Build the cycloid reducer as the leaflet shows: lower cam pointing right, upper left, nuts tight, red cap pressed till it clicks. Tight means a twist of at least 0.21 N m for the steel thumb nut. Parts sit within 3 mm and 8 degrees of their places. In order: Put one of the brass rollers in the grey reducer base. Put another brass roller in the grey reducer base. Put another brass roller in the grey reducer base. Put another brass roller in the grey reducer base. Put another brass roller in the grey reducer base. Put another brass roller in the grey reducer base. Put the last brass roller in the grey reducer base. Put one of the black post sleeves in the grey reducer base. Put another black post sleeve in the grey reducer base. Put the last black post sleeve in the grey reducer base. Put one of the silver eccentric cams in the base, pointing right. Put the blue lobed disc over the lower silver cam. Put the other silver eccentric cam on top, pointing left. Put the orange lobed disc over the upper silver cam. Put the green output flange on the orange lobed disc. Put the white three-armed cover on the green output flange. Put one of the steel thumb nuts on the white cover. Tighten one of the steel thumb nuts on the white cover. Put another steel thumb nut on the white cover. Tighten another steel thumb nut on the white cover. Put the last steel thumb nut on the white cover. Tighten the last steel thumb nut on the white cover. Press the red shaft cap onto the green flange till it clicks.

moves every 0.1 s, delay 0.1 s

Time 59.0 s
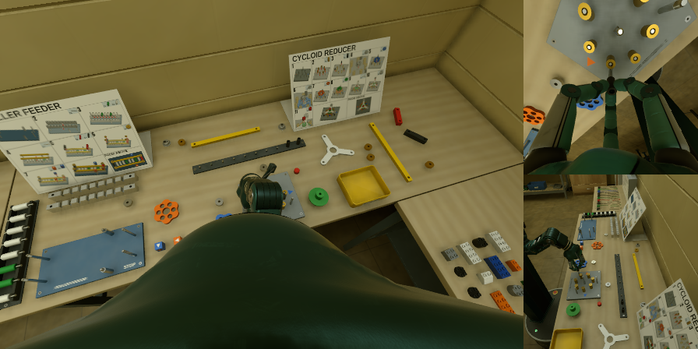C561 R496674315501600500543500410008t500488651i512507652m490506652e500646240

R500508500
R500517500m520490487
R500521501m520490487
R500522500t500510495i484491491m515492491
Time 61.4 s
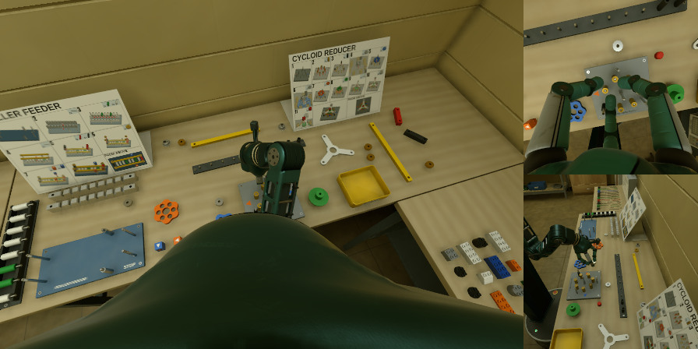C561 R499656345501594534594511468026t500478652i518511652m481511652e505643268

R508480557524461476500
R508477556524463473500
R508479549520466471500
R508481543516468468500
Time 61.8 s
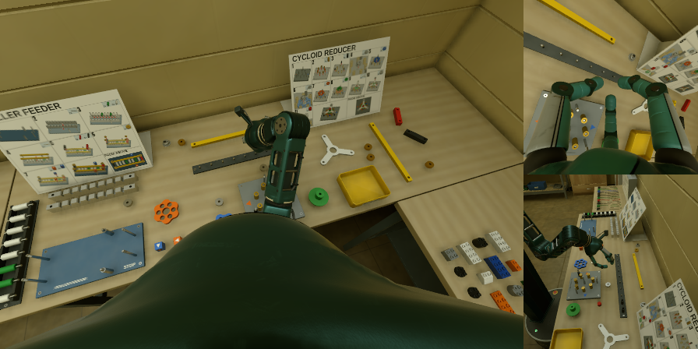C561 R503648370502577564595479523026t500478652i518511652m481511652e508637283

R508481539514470465500
R508481537512472464500
R508486532509474463500
R509492526504475462500
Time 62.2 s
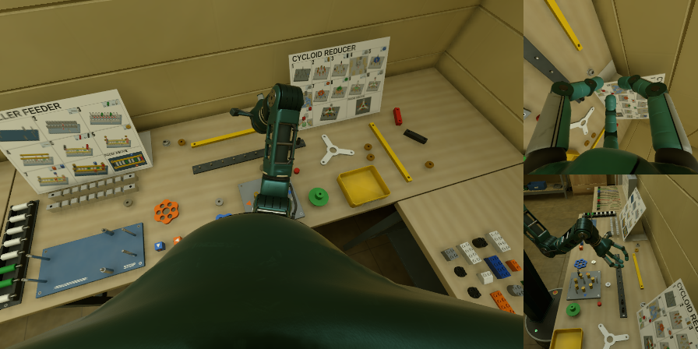C561 R506640387503561579556433549026t500478652i518511652m481511652e507629296

R509500520498475462500
R509507515493474463500
R509513510488473464500
R510517506484473465500
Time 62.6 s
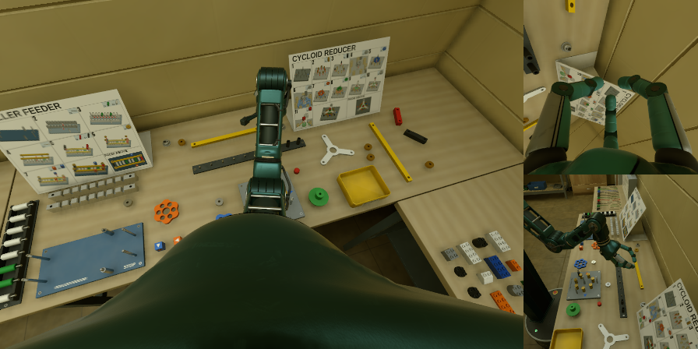C561 R510639397504559580493420560026t500478652i518511652m481511652e503623304

R511519503481471467500
R512521501479469469500
R513523494475466473500
R512524487472464476500
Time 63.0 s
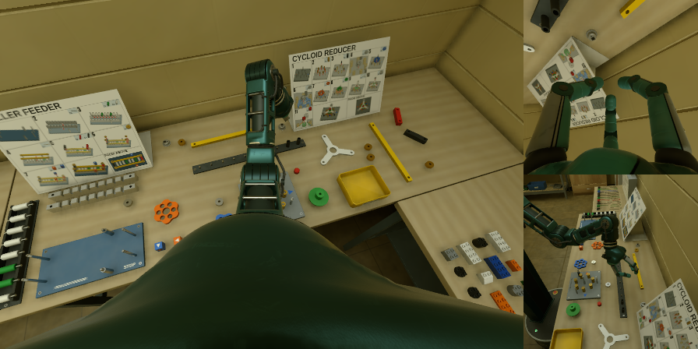C561 R515647398505577564434455560026t500478652i518511652m481511652e500618310

R512520486473461480500
R511515487476459484500
R512511488478458487500
R512509488480457490500
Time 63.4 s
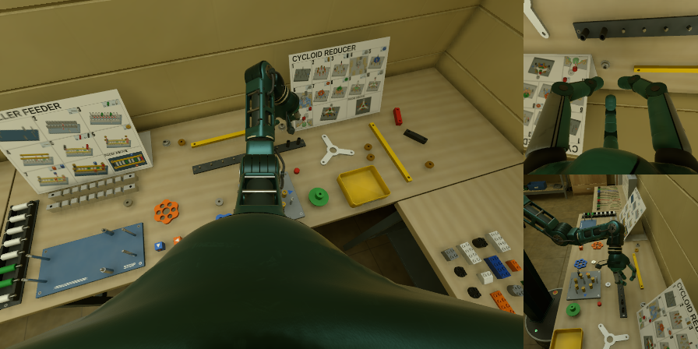C561 R520656392503594533402496521026t500478652i518511652m481511652e501614312

R512505492483457493500
R512504497486456496500
R511508501490456497500
R510515503493459498500
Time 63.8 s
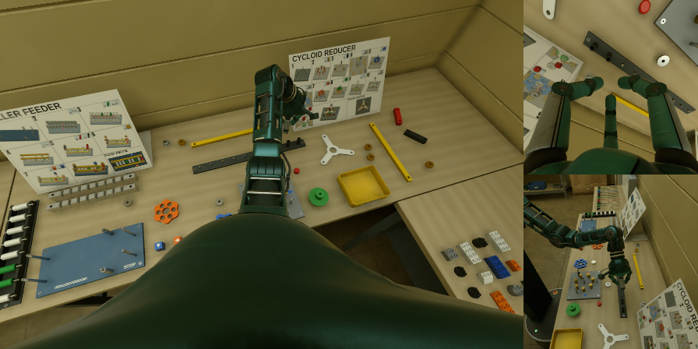C561 R525659388501600508409504458026t500478652i518511652m481511652e504615312

R508530504496471499500
R506540504498484500500
R503536502499494501500
R501524500
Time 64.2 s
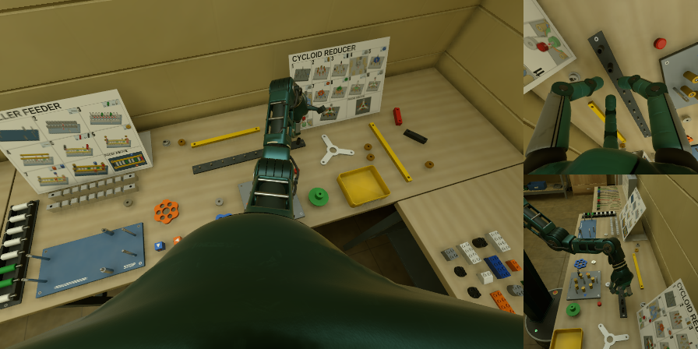C561 R528671390501600500436501423026t500478652i518511652m481511652e508616311

R500513500500500500500
R500506499
R500502500
hold
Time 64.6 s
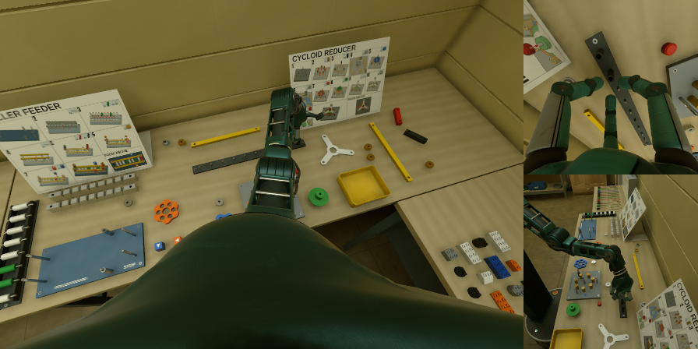C561 R529677390500600500437500422026t500478652i518511652m481511652e509615311

hold
R500502500
R500511500500498500500
R500521500500497501500t500502500i498499500m502499500
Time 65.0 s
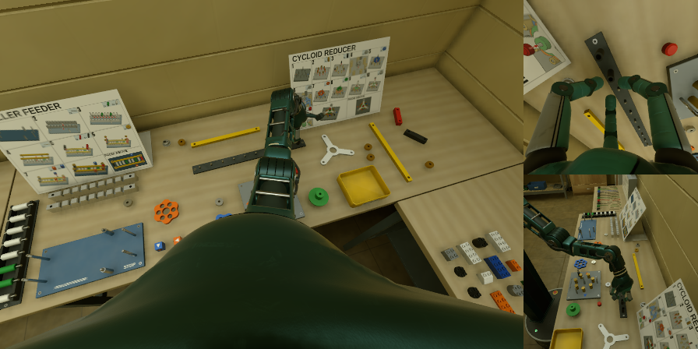C561 R529678390500600500437500422026t500478652i518511652m481511652e509616311

R500523500t500504500i496498500m504498500
R500519501501499500500
R500511500t500504500i496498500m504498500
Rt500504500i496498500m504498500
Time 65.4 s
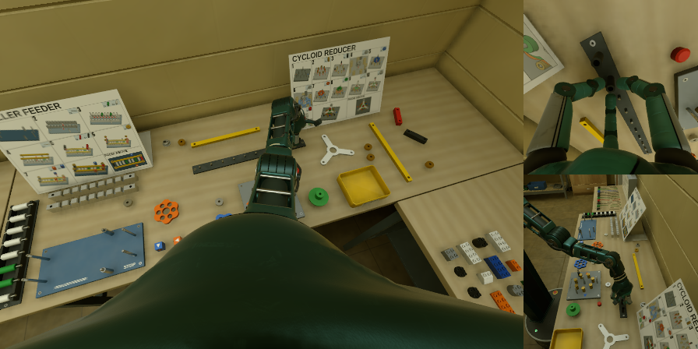C561 R529687390500600500440500420020t500482652i516509652m484509652e510614312

Rt500504500i496498500m504498500
Rt500504500i496497500m504497500
R500500500t500502501i499500500m501500500
R500496500t500505497i492496495m508495495
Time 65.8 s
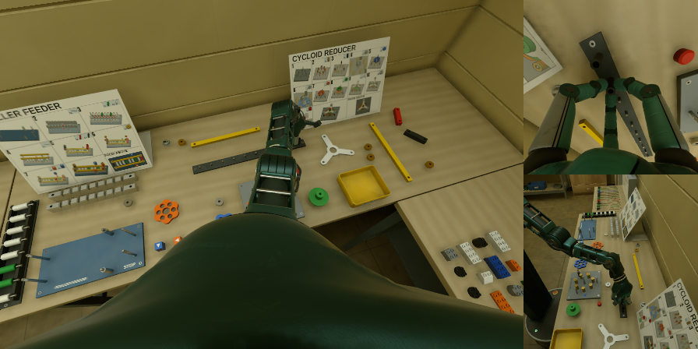C561 R529687390500600501440500420012t500486652i512507653m487507653e510614312

R500491500t500511494i485491490m515491490
R500482497t500515491i480488486m520488486
R500474491500501500500i481489488
R500474477500502500500
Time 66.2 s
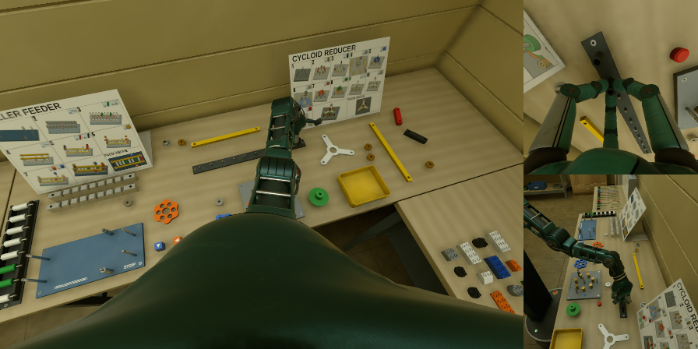C561 R529684389500600500440500420009t500488652i510506651m489507652e509616310

R499478464499503500500t500513493i482490489
R499484453499504500500
R499487447499506500500
R499492442499507500500
